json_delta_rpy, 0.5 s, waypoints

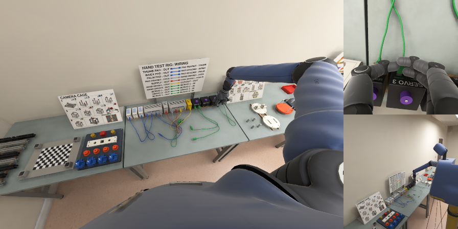R 790 -635 44, 0 0 -100, -11 99 0, 0, tips 0 -14 160, 15 1 156, -15 15 161. Base. Head -12 52. Camera 130 -25 890, 60 -12 -79, -21 -98 0

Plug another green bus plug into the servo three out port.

{"arm": {"position": {"x": -9.4, "y": 0.1, "z": 0.9}, "rotation": {"roll": 0.0, "pitch": 0.0, "yaw": -3.1}, "grip": 0.09, "thumb": {"thumb_x": 0.0, "thumb_y": -5.5, "thumb_z": -1.0}, "index": {"index_x": 0.0, "index_y": 13.3, "index_z": 1.9}, "middle": {"middle_x": 0.0, "middle_y": 6.0, "middle_z": -1.0}}}
